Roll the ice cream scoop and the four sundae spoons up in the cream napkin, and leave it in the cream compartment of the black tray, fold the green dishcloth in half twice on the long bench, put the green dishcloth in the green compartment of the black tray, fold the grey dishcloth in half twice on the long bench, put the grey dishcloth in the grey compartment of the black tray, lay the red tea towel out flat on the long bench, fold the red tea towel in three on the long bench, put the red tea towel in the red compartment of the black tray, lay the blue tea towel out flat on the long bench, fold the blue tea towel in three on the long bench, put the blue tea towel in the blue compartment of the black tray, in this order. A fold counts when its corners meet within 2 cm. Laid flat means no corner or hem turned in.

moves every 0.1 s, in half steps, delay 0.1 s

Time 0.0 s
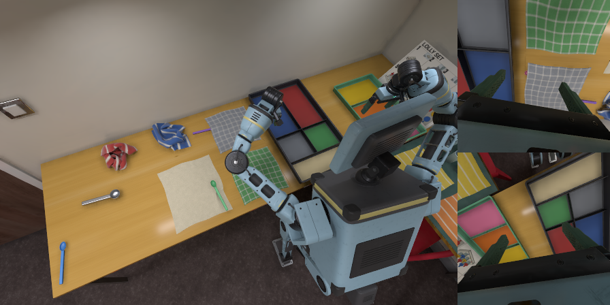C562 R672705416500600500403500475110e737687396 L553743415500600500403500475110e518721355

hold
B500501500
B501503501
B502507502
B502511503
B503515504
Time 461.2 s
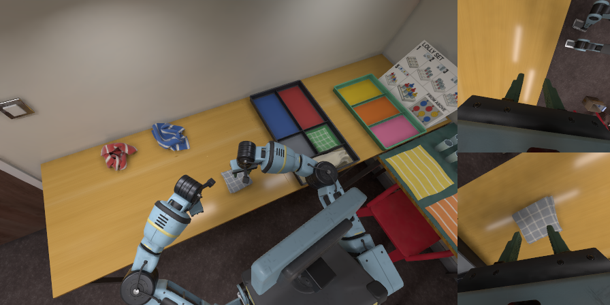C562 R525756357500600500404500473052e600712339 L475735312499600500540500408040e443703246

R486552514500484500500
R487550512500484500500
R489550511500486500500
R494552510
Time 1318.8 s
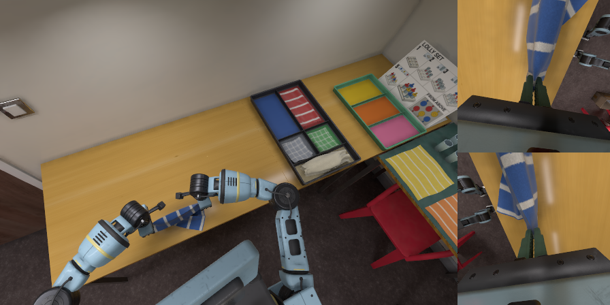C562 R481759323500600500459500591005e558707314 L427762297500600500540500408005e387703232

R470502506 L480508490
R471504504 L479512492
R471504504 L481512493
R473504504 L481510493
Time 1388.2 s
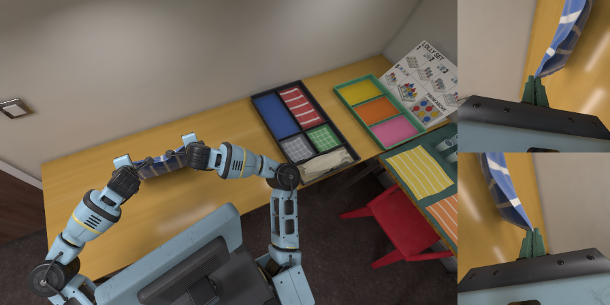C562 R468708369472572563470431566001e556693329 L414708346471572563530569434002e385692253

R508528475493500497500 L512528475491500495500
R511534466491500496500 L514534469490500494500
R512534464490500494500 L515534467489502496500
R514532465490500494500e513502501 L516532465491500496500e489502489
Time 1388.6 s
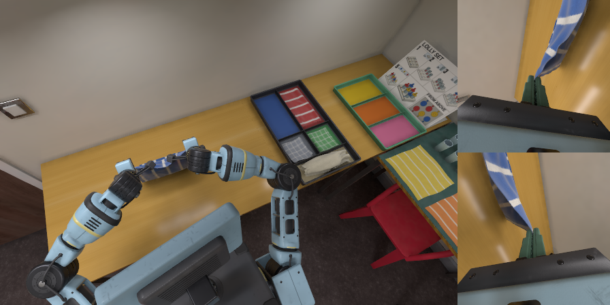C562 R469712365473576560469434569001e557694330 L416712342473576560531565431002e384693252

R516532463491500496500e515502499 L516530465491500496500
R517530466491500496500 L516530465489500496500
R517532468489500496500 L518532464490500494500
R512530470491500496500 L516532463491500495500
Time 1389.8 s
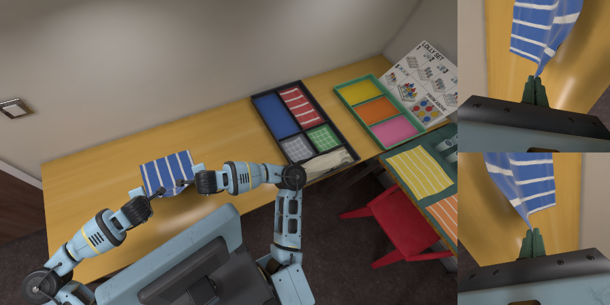C562 R478733343480587544464451580001e564700331 L426734319480588544536548420002e377700248

R516532465493500497500 L515532467493500497500
R514534465493500497500 L515532467491500496500
R516536465491500495500 L515534467491500495500
R515534467491500495500 L514534469491500495500
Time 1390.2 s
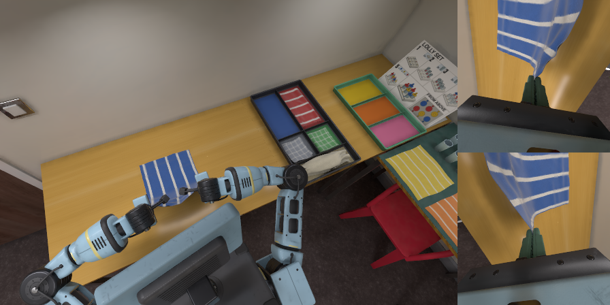C562 R482740336482590539463457582001e566702332 L429741312482590539537543417002e376701247

R515532467491500496500 L514534469491500496500
R515534467489500496500 L515534467489500496500
R513536466489500496500e501508503 L515534467489500496500
R511536466491500496500 L515536467491500496500
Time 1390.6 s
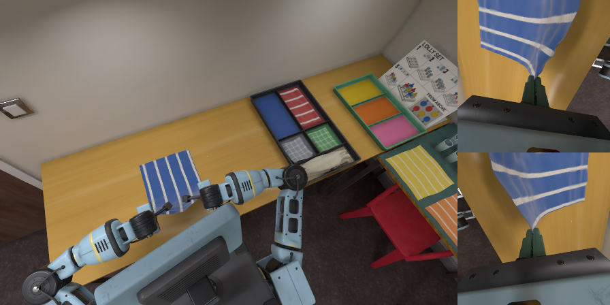C562 R485748329485593533462464585001e567705333 L432749305485593533538536415002e375705247

R513534466491500496500 L514538469491500496500
R513536466490500494500 L514538469489500496500
R512534470490500494500 L514534469490500494500
R511536472491500496500 L512534468491500495500
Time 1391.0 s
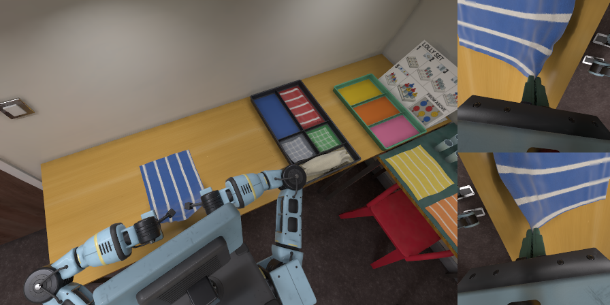C562 R488755321488596526461471587001e567708333 L435757298488596526539528412002e374707247

R510538474491500496500 L512536468491500496500
R510538474491500496500 L513536471491500496500
R510536474491500496500 L515536473491500496500
R509528478493500497500 L512528479493500497500
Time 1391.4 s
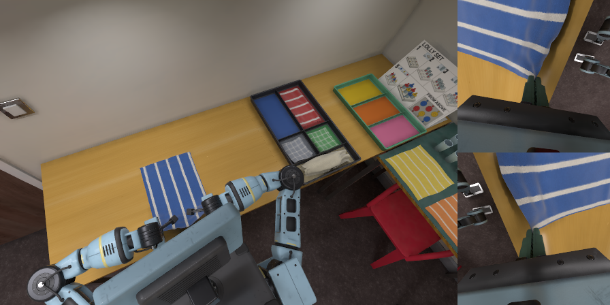C562 R490763316491598520460479589001e566713334 L438764291491598519540521411002e373712247

R507520481 L508520484
R504510489498500499500
L501502498
L500500500
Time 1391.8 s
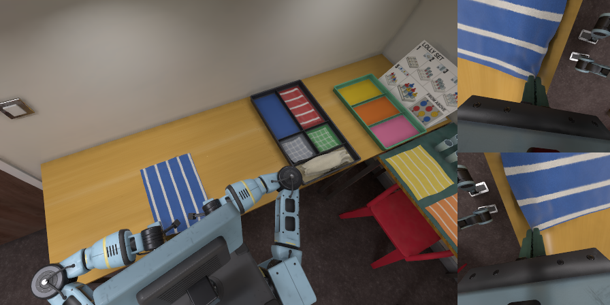C562 R492768312493598516460482590001e566715334 L440769288492598516540518410002e373714248

hold
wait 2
R502488501502500501500 L499490504
R501476503504500501500 L498476506502500501500
R500462504506500502500 L497460507506500502500
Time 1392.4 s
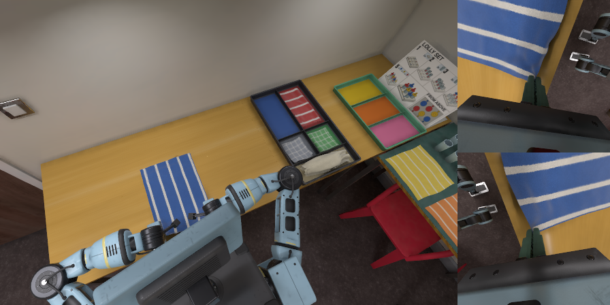C562 R492766312492598517460481590001e566715334 L440768288492598516540518410002e373714248

R499452508506500502500 L499450508507500503500
R498448510507500503500 L496446509507500503500
R500448511507500503500 L494446510507500503500
R498448512507500503500 L491446512507500503500
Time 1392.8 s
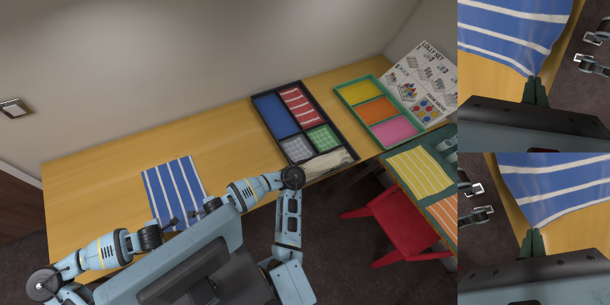C562 R492756313490597522460476589001e567710333 L439757290490597522540524411002e374709247

R493448512507500503500 L493448512507500505500
R492448514507500503500e498466493 L495450513507500505500e507466494
R493448512507500503500 L495450513507500503500
R495448513506500502500 L495450513506500502500
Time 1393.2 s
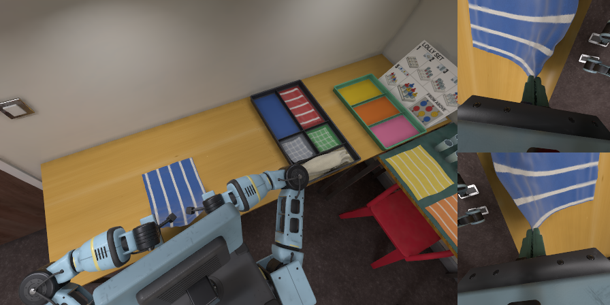C562 R491745316488595527461470587001e567703332 L438745293488595527539530413002e375702246

R494450515506500502500 L492450516506500502500
R493450517506500502500 L491450518507500503500
R493450517507500503500 L492450516507500503500
R493450519507500503500 L494448515506500502500
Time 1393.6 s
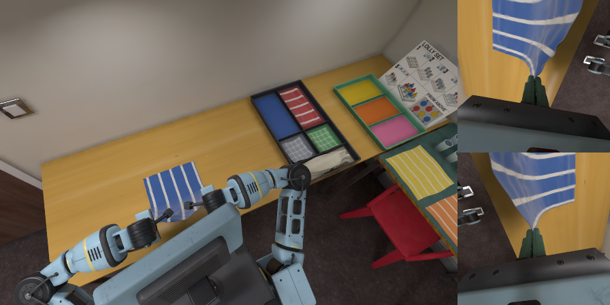C562 R489734320486594531461466586001e567698331 L436735296486594532538535414002e376697245

R493452519506500502500 L494448515505500504500
R495452518506500502500 L493448517507500505500
R497450514507500505500e502472488 L494446515507500503500e509472493
R496446511507500503500 L496446511507500503500e510472491
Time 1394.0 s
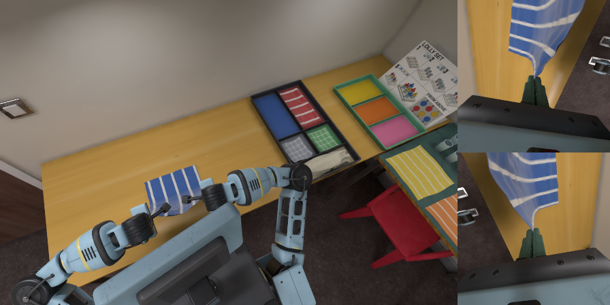C562 R488723323484592536462461584001e566694329 L435723300484592536537539416002e378693244

R496444509507500503500 L496446509507500503500e511474494
R496446509506500502500 L497446507506500502500
R498446510506500502500 L498444506506500502500
R498446506506500502500 L497446503507500503500
